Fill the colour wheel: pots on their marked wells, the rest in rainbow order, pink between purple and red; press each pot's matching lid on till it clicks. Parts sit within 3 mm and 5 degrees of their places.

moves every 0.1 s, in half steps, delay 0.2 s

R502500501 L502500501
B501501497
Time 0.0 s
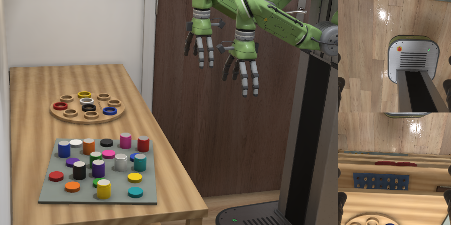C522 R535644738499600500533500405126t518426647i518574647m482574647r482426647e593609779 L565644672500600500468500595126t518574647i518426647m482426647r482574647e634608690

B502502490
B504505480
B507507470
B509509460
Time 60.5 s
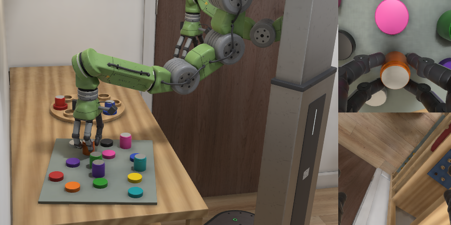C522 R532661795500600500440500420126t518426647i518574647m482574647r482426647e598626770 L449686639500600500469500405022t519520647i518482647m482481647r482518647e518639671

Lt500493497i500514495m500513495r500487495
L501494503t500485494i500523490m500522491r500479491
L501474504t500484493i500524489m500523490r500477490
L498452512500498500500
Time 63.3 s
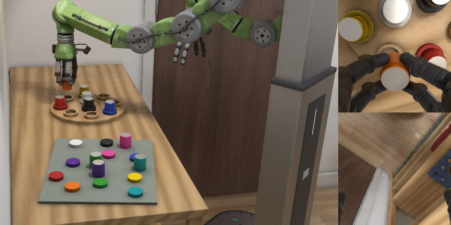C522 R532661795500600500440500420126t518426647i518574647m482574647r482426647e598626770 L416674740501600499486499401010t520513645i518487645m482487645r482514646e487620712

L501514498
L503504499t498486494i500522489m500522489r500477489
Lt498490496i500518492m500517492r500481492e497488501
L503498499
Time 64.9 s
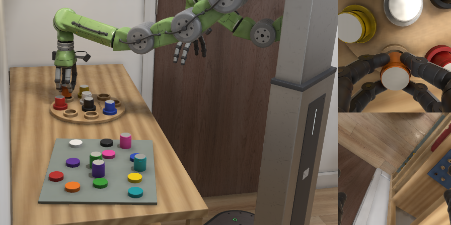C522 R532661795500600500440500420126t518426647i518574647m482574647r482426647e598626770 L415680742500600501486500401011t520513645i518486646m482486645r482515646e487621713

L504520501t499490496i500516493
L504516501t499496498i500509496m500509496r500489496
L504508499500500500500t499506500i500496499m500496499r500503499
L503502499t499513501i500487501m500487501r500512501
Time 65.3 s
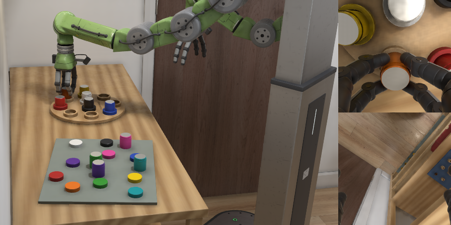C522 R532661795500600500440500420126t518426647i518574647m482574647r482426647e598626770 L415683742500600500486500401011t520513645i518486646m482486645r482515646e487621713

Lt499514501i500485501m500486501r500513500
Lt499510501i500487501m500487502r500512501
Lt499504500i500495500m500495500r500505500
L504494499t499500500i500499500m500499500
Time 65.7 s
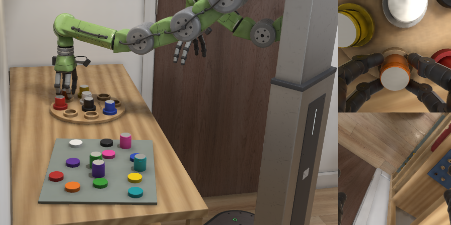C522 R532661795500600500440500420126t518426647i518574647m482574647r482426647e598626770 L415685742500600500486500401032t519525646i518477646m482477646r482523646e487621713

L504476499
L503454499
L500446500
L503452497500498500500
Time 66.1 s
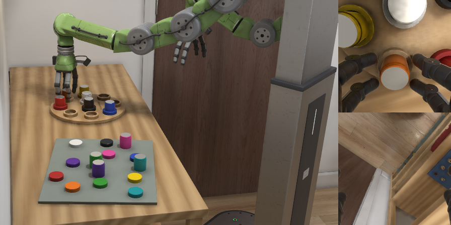C522 R532661795500600500440500420126t518426647i518574647m482574647r482426647e598626770 L415683742500600500487500401041t518528646i518471646m482472646r482528646e488621713

L509470484500490500500
L515488465500478500500
L525498432499468497500
L533498406499464497500
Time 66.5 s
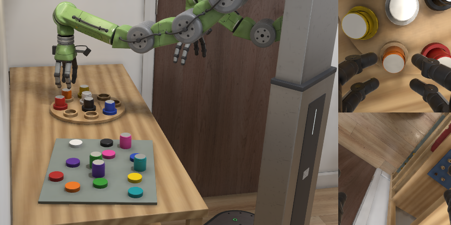C522 R532661795500600500440500420126t518426647i518574647m482574647r482426647e598626770 L415674741499600501489501401040t518528646i518472646m482472646r482528646e488621712

L539500395500462500500
L539502393500460500500
L541502395499460497500
L539500395499462497500
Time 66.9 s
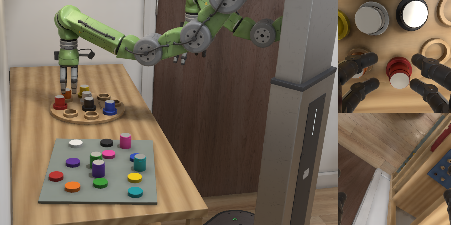C522 R532661795500600500440500420126t518426647i518574647m482574647r482426647e598626770 L421674723499600501514501401040t518528646i518472646m482472646r482528646e495630703

L537498394499462497500
L535498394499462497500
L535500394498460499500
L538500392498460499500
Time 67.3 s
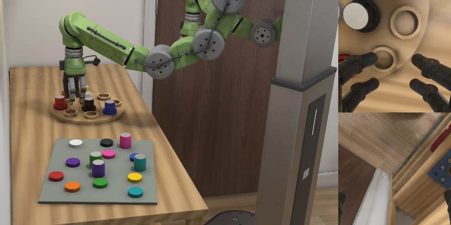C522 R532661795500600500440500420126t518426647i518574647m482574647r482426647e598626770 L429674701499600501541501409040t518528646i518472646m482472646r482528646e503636692

L539498395499462497500
L541498395499462497500
L541498393498460499500
L541496389498460499500
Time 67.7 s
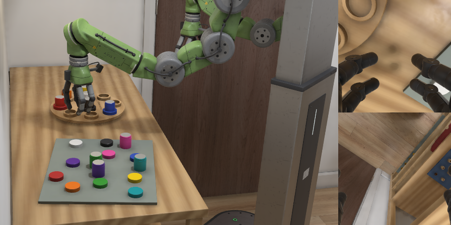C522 R532661795500600500440500420126t518426647i518574647m482574647r482426647e598626770 L436674679499600501565501424040t518528646i518472646m482472646r482528646e509638684

L538496390500462500500
L539498393499462497500
L539498393499462497500
L539498393498462499500
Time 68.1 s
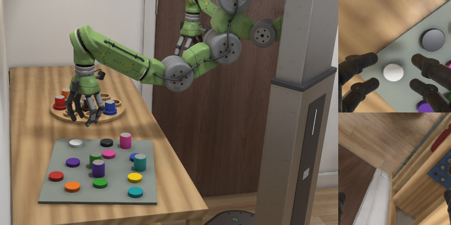C522 R532661795500600500440500420126t518426647i518574647m482574647r482426647e598626770 L445674656499600501584501446040t518528646i518472646m482472646r482528646e514639676

L538498392498462499500
L536498396498462499500
L530502409498462499500
L524506428497464501500
